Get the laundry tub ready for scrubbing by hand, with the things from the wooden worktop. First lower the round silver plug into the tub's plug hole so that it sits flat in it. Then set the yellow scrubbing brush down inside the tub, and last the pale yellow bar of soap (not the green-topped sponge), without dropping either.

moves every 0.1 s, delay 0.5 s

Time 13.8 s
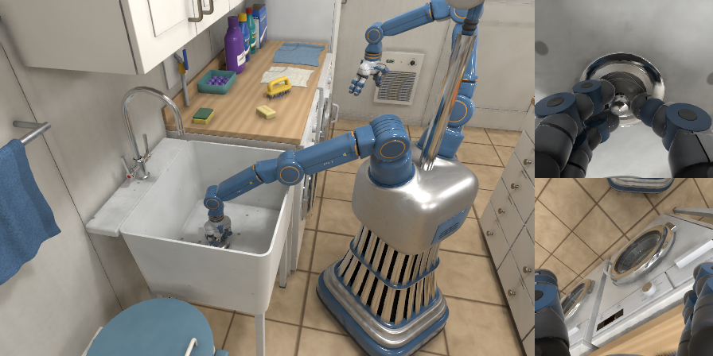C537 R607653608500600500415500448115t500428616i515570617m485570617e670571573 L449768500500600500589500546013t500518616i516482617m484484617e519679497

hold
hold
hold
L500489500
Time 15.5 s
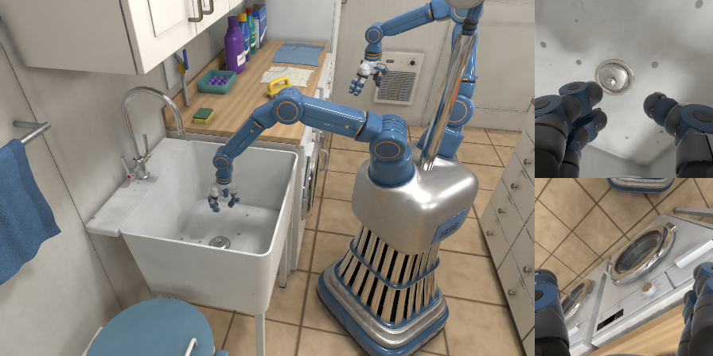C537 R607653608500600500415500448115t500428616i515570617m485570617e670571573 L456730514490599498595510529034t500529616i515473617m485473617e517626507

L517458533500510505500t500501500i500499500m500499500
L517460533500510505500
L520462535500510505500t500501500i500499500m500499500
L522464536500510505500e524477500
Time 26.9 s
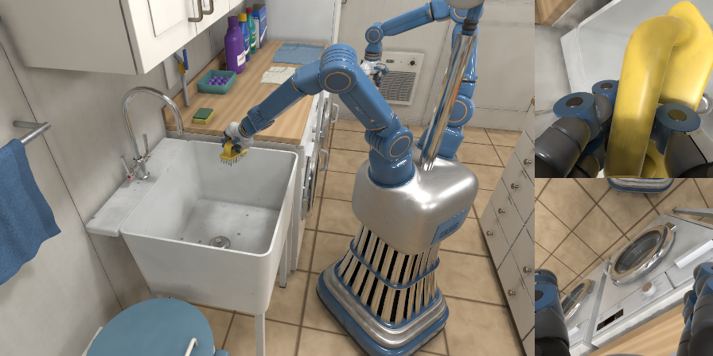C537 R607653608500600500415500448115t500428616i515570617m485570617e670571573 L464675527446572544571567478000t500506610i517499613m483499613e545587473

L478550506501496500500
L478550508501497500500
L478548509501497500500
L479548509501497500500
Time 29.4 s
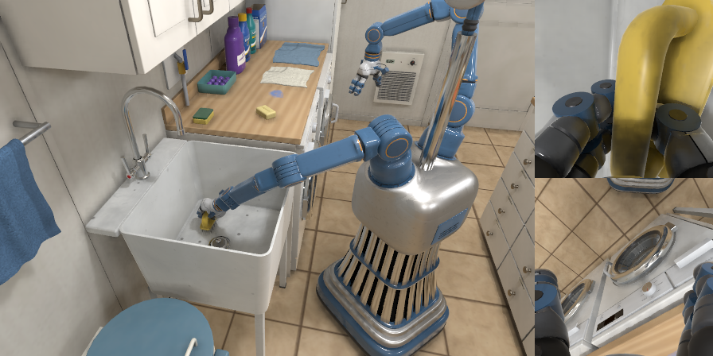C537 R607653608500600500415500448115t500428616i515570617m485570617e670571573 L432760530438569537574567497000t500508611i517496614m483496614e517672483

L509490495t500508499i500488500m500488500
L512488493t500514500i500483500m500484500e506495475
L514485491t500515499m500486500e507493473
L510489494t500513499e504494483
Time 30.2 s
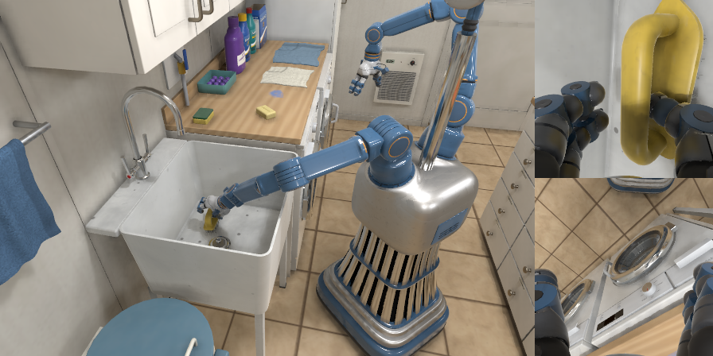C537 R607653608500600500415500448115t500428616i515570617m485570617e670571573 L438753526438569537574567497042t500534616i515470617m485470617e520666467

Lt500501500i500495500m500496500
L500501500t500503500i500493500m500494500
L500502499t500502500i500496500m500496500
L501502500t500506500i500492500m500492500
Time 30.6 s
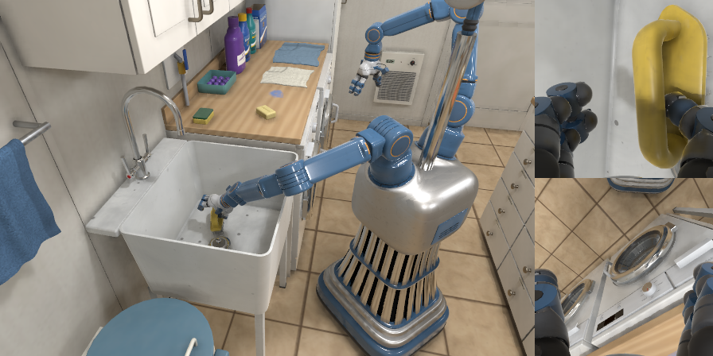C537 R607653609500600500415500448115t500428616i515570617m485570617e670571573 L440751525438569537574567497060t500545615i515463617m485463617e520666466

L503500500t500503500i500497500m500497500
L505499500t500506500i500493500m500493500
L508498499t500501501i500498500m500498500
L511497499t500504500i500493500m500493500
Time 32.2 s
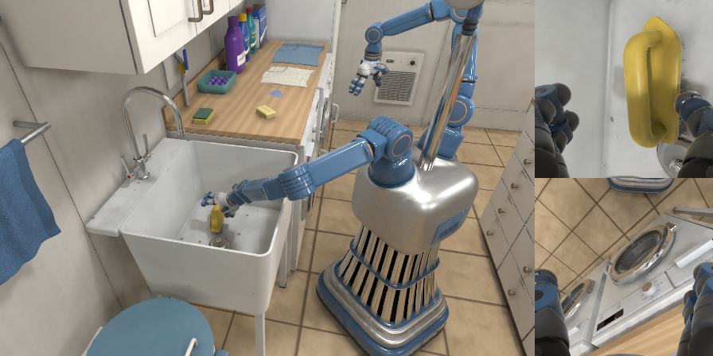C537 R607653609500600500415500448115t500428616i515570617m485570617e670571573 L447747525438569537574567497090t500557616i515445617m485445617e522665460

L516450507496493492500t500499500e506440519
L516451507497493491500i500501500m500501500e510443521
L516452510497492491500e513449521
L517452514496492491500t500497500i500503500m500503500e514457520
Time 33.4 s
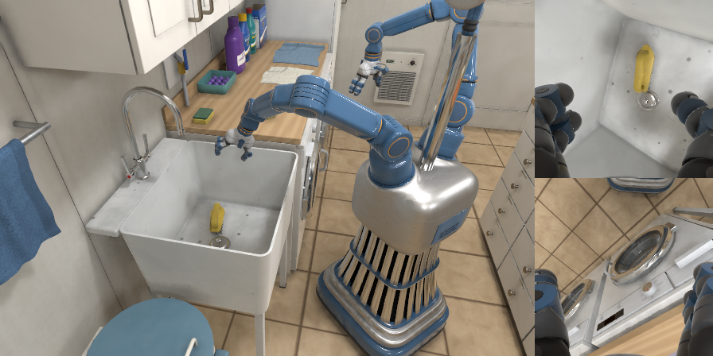C537 R607653608500600500415500448115t500428616i515570617m485570617e670572573 L468684541457590511590542515082t500553616i515448617m485448617e530602477

L521485548499494493500t500499500
L520487549500494494500i500502500m500501500
L519488548500494494500i500501500
L519488547500494493500i500502500m500502500
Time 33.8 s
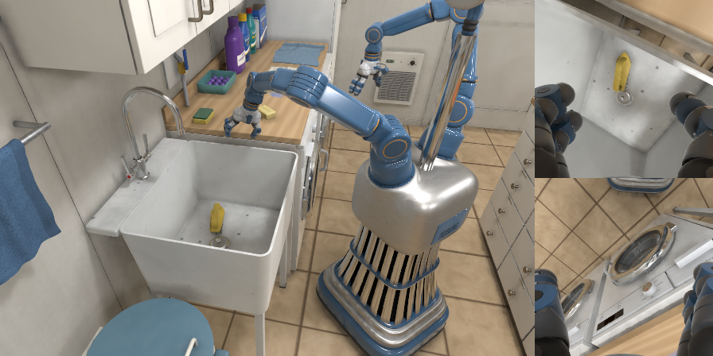C537 R607653609500600500415500448115t500428616i515570617m485570617e670572573 L476673558469595504592529525081t500552616i515448617m485448617e527602489

L519489548500494492500t500499500i500501500m500501500
L518490548500492491500i500501500m500502500
L519493546501491490500
L519503541501492491500
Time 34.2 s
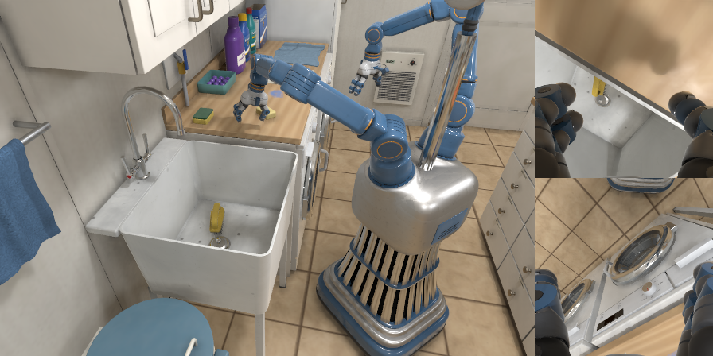C537 R607653609500600500415500448115t500428616i515570617m485570617e670572573 L485667579479598501592519534080t500552616i515449617m485449617e525607508

L517514533501493493500
L511519520
L504518509501499499500
L501511502
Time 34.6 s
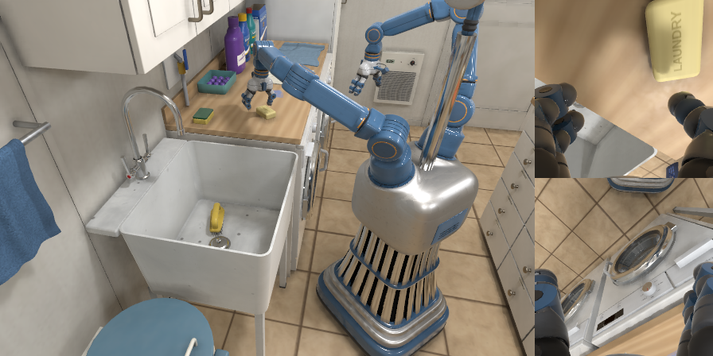C537 R607653609500600500415500448115t500428616i515570617m485570617e670572573 L493663600493600500589506544078t500551616i515450617m485451617e529616530

hold
hold
hold
L500503501501497501500
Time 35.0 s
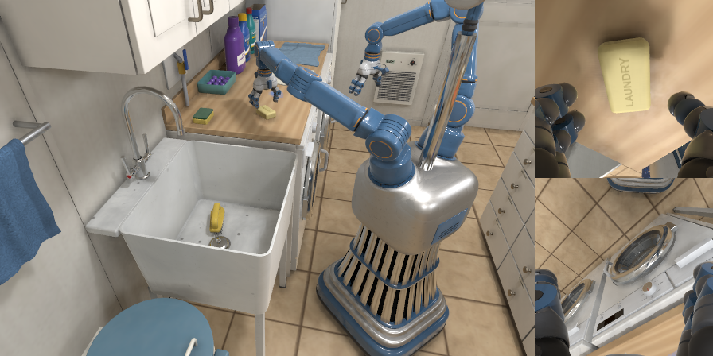C537 R607653609500600500415500448115t500428616i515570617m485570617e670572573 L498670610500600500587500550078t500551616i515450617m485451617e532623541

L500507502503494502500
L500514502
L500518502501498501500
L500518502
L500514500500499500500
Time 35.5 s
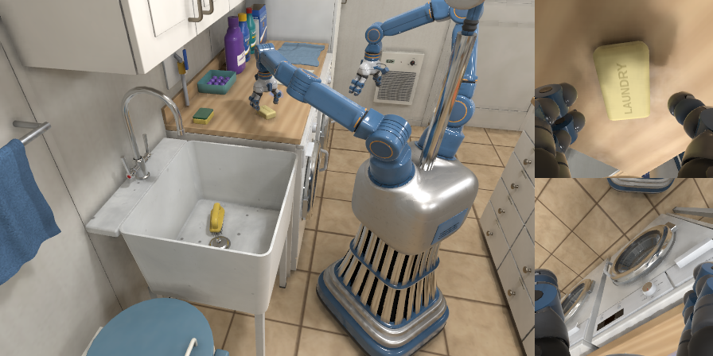C537 R607653609500600500415500448115t500428616i515570617m485570617e670572573 L498671610500600501586500550078t500551616i515450617m485451617e532623540

L501507499
hold
L500499500
Lt500497500i500503500m500503500
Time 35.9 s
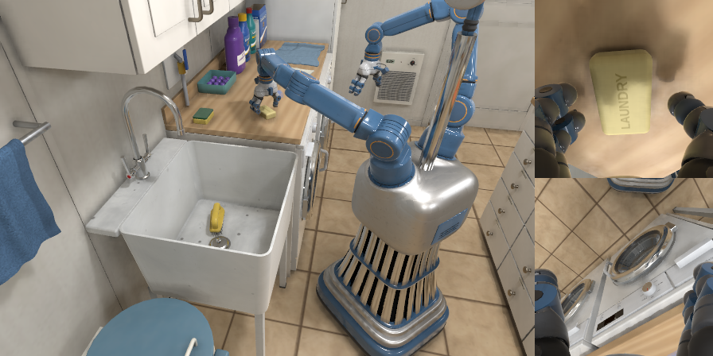C537 R607653609500600500415500448115t500428616i515570617m485570617e670572573 L498678612498600503583500555078t500551616i515450617m485451617e530625539

Lt500494500i500505500m500505500
Li500505500m500505500
Lt500495500i500505500m500505500
Lt500495500i500505500m500505500
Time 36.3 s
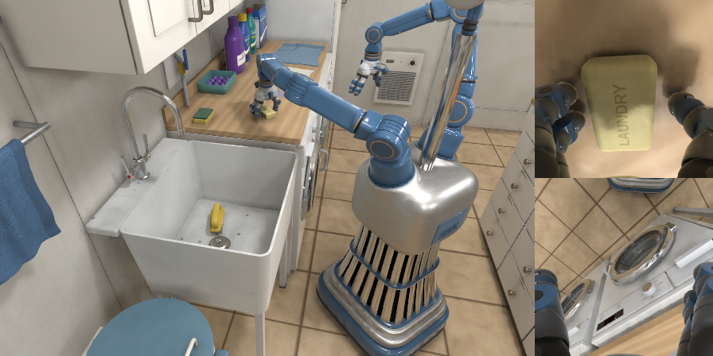C537 R607653609500600500415500448115t500428616i515570617m485570617e670572573 L499681612498600503583500556078t500551616i515450617m485451617e530626539

Lt500495500i500505500m500505500
Lt500495500i500505500m500505500
Lt500495500i500505500m500505500
Lt500495500i500505500m500505500
Lt500495500i500505500m500505500
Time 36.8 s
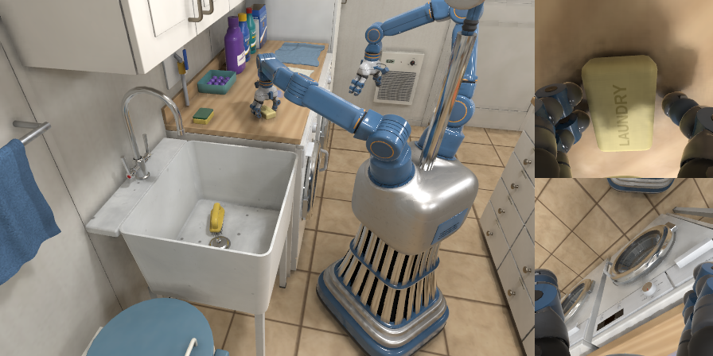C537 R607653609500600500415500448115t500428616i515570617m485570617e670572573 L499681612498600503583500556067t500545616i515455617m485456617e530626539

Lt500495500i500505500m500505500
Lt500499500i500501500m500501500
Lt500494498i500504499m500504499
Lt500490497i500508498m500508498
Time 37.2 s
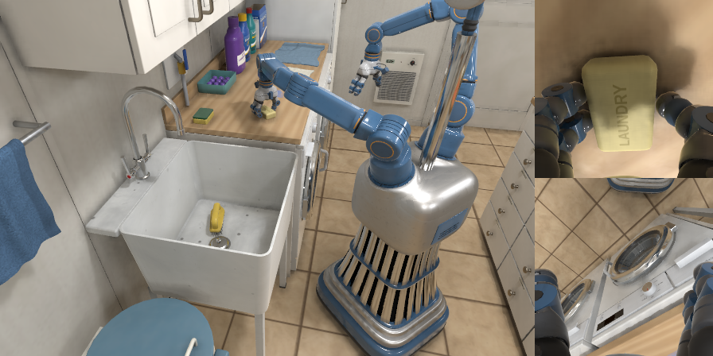C537 R607653609500600500415500448115t500428616i515570617m485570617e670572573 L499681612498600503583500556055t500539616i515461617m485462617e530626539

Lt500488497i500509498m500510498
Lt500488497i500510498m500510498
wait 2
L500495499
L499490499
L499484497
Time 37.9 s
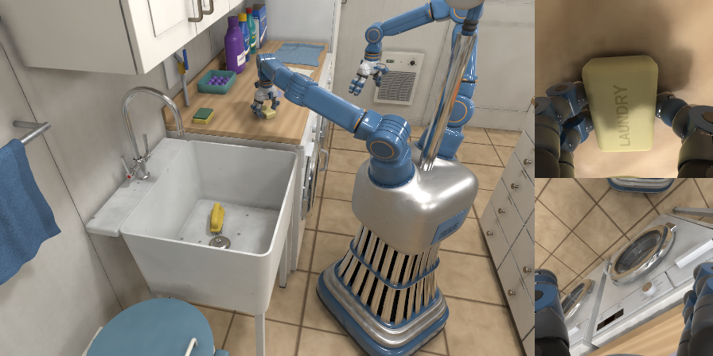C537 R607653609500600500415500448115t500428616i515570617m485570617e670572573 L499681612498600503583500556050t500536616i515463617m485464617e530626539

L499480495
L498480495
L498482496
L499490498
L500496499
hold
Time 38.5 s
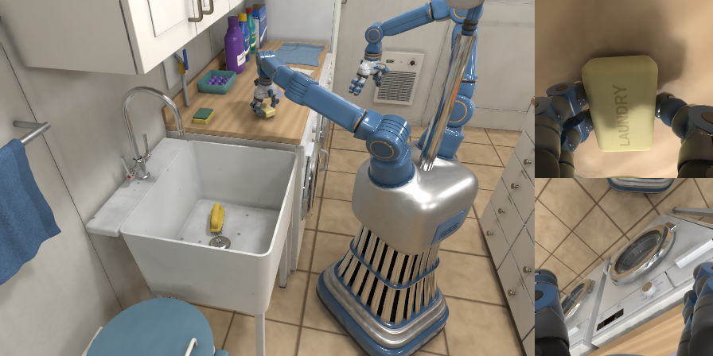C537 R607653609500600500415500448115t500428616i515570617m485570617e670572573 L498676611498600503583500556050t500536616i515463617m485464617e530623538

hold
L497500489
L493501477
L488500463
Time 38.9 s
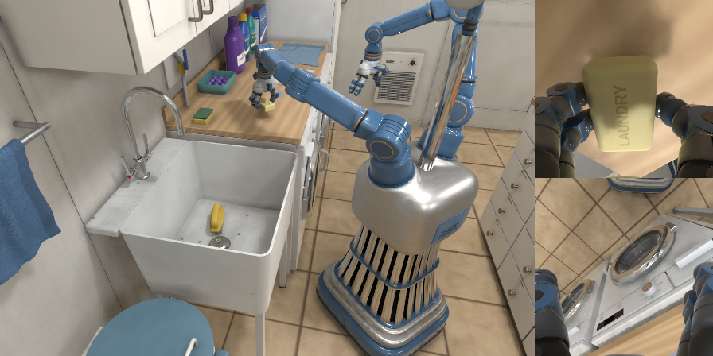C537 R607653609500600500415500448115t500428616i515570617m485570617e670572573 L497670609498600503583500556050t500536616i515463617m485464617e531622538

L486500454
L485502450
L485504449
L484504449
L484502450
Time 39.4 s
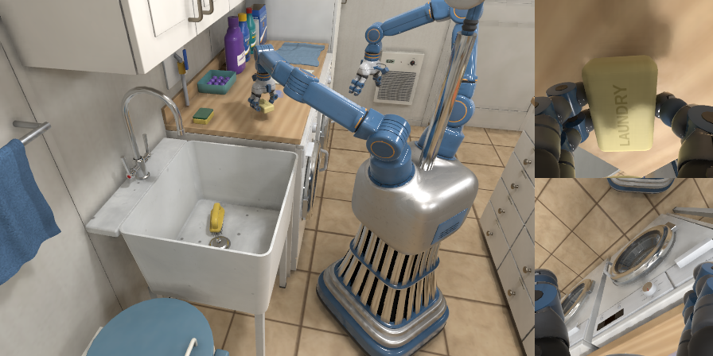C537 R607653609500600500415500448115t500428616i515570617m485570617e670572573 L495671603498600503583500556050t500536616i515463617m485464617e526618528

L484503450
L484506450e500496461
L485511450
L486515451
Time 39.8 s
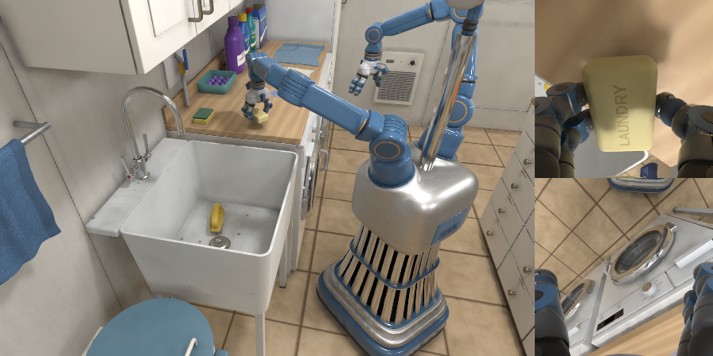C537 R607653609500600500415500448115t500428616i515570617m485570617e670572573 L489672584498600503583500556050t500536616i515463617m485464617e523614512

L488521454
L490527457
L492534461
L494540467
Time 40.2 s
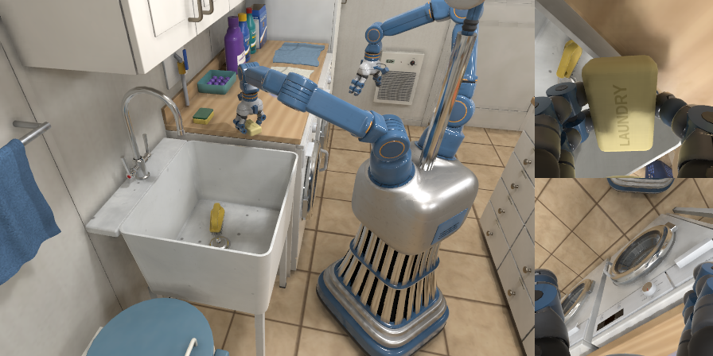C537 R607653609500600500415500448115t500428616i515570617m485570617e670572573 L482674562498600503583500556050t500536616i515463617m485464617e522610494

L497545475
L500549481
L500550485
L500551489
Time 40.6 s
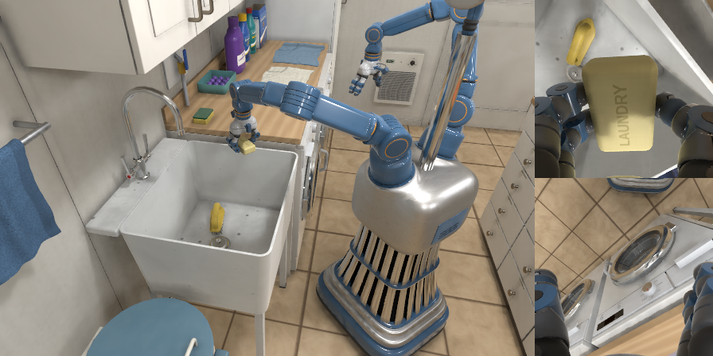C537 R607653609500600500415500448115t500428616i515570617m485570617e670571573 L476686539498600503583500556050t500536616i515463617m485464617e523612478

L503551492
L506551494
L506551495
L504551495
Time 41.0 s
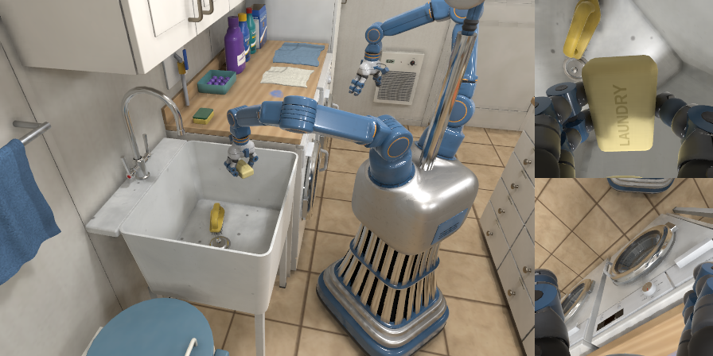C537 R607653609500600500415500448115t500428616i515570617m485570617e670571573 L475706529498600503583500556050t500536616i515463617m485464617e520621473

L504551494
L504550493e497536501
L503548495e499537502
L502546497
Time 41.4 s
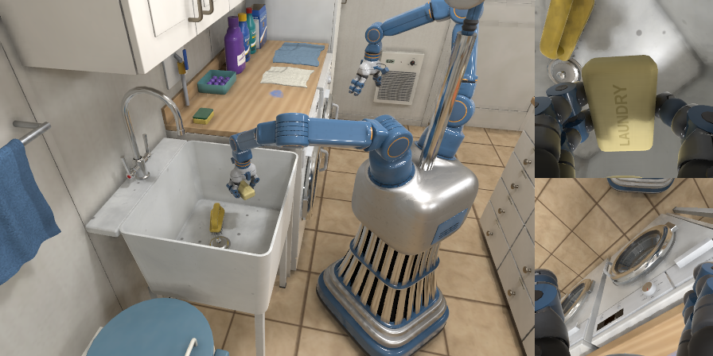C537 R607653609500600500415500448115t500428616i515570617m485570617e670571573 L476729525498600503583500556050t500536616i515463617m485464617e517634474

L501537499
L501526499
L500517500
L500512500
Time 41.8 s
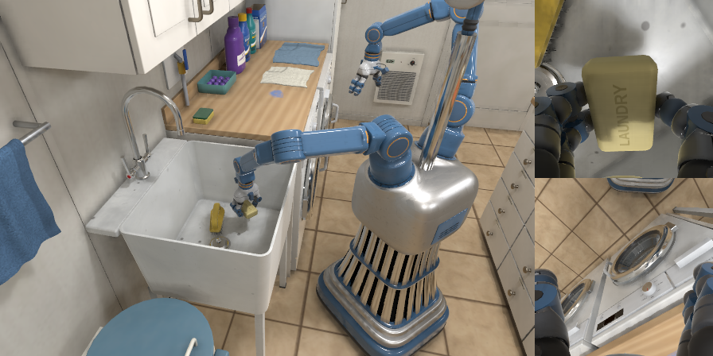C537 R607653609500600500415500448115t500428616i515570617m485570617e670571573 L478752523498600503583500556050t500536616i515463617m485464617e515650475

L500507500
Lt500492498i500508498m500508498
Lt500497500i500503500m500503500
Lt500501500i500499500m500499500
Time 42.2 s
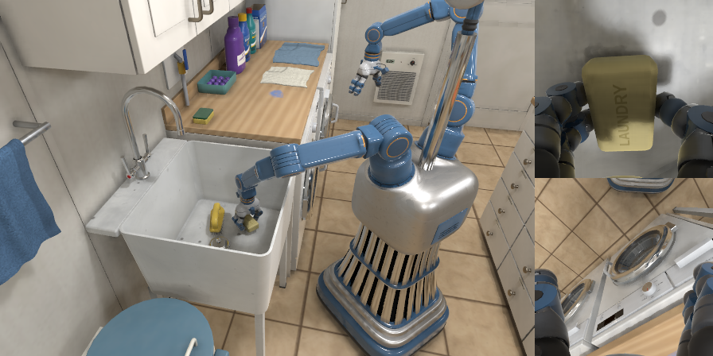C537 R607653609500600500415500448115t500428616i515570617m485570617e670571573 L478767522498600503583500556050t500536616i515463617m485464617e516661478

Lt500501500i500498500m500498500
Lt500502500i500498500m500498500
Lt500502500i500498500m500497500
Lt500506500i500494500m500494500
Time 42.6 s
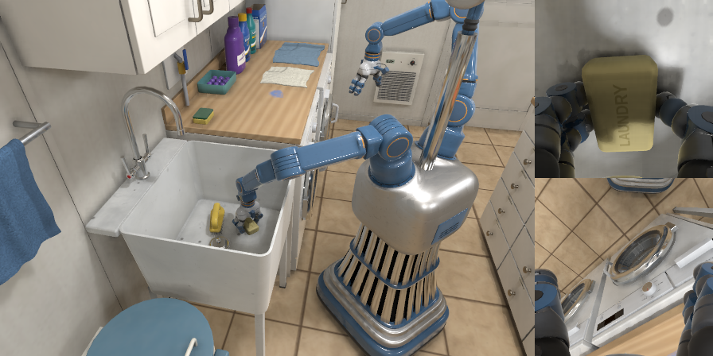C537 R607653609500600500415500448115t500428616i515570617m485570617e670571573 L478770523498600503583500556051t500537616i515463617m485463617e516662479

Lt500511500i500490500m500491500
Li500492500
hold
hold
hold
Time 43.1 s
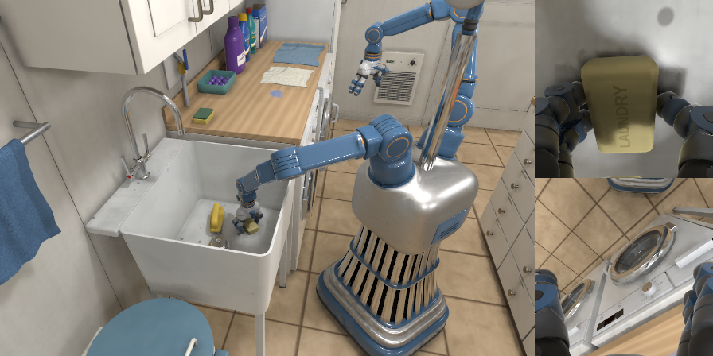C537 R607653609500600500415500448115t500428616i515570617m485570617e670571573 L478770523498600503583500556057t500540616i515460617m485460618e516662479

hold
hold
L500488499
L500476499t500503500i500497500m500497500
L501464499
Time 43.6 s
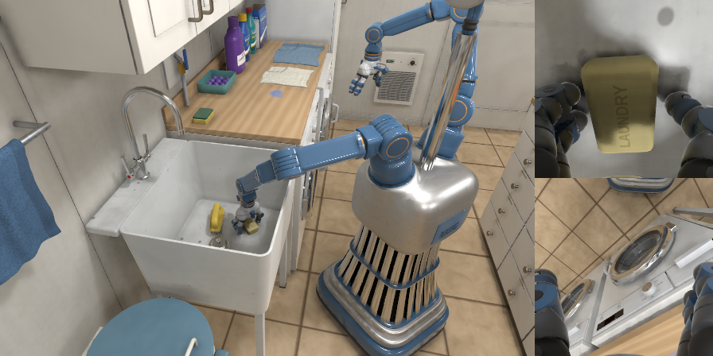C537 R607653609500600500415500448115t500428616i515570617m485570617e670571573 L478770523498600503583500556074t500549616i515453617m485453617e516662479

L501456498
L499450497t500506500i500494500m500494500
L498448497t500503500i500497500m500497500
L498447496t500507500i500493500m500492500
L498447496t500503500i500497500m500497500
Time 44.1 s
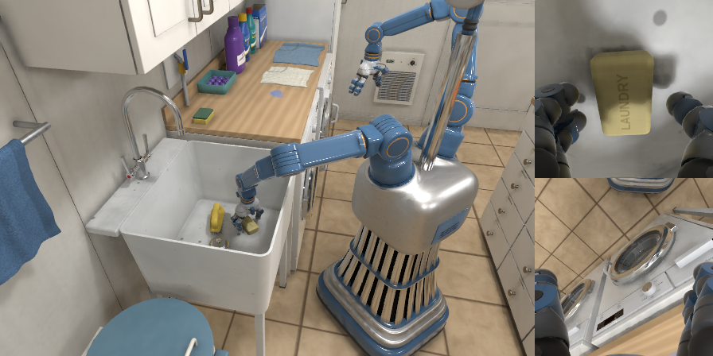C537 R607653609500600500415500448115t500428616i515570617m485570617e670571573 L478763522498600503583500556076t500550616i515451617m485452618e515658477

L498448495t500507500i500492500m500492500e510469488
L498449496t500503500i500497500m500497500e512469489
L499448495t500508500i500492500m500492500
L500447495t500511500i500489500m500489500
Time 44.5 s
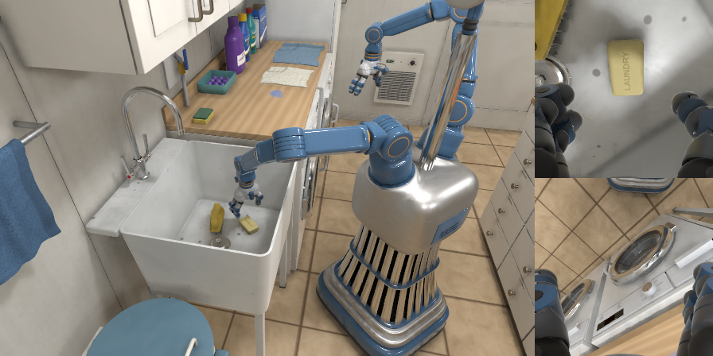C537 R607653609500600500415500448115t500428616i515570617m485570617e670571573 L478738521497600503583500556086t500555616i515447618m485447618e517636471

L500448495t500511499i500492500m500492500
L499449495t500507499i500494500m500494500
L498451495i500497499m500497499
L498456496
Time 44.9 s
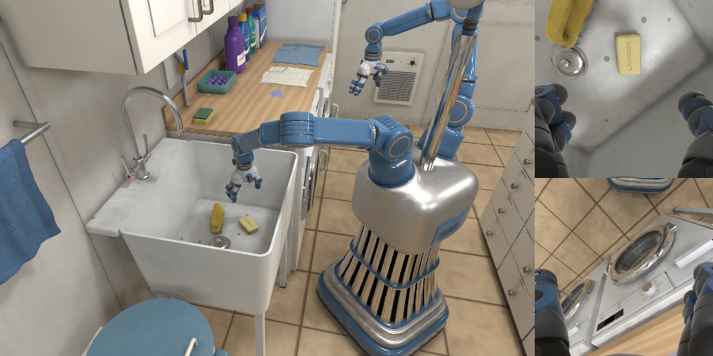C537 R607653608500600500415500448115t500428616i515570617m485570617e670571573 L477715519497600503583500556098t500561616i515441618m485440618e522621467

L499467497i500499500
L499478498m500499500
L499489498
L500497500
